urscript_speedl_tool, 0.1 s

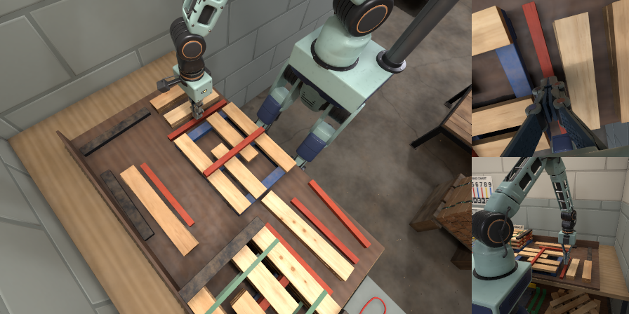R -71 656 454, 1 100 0, -67 0 75, 0. Base. Camera 1535, 8 91 42, 100 -8 0

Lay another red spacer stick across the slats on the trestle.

speedl(in_tool([-0.001, 0.001, 0.044, 0.00, 0.00, 0.00]), a=5)
rq_move(255)
set_base([0.000, 0.000, 0.00])
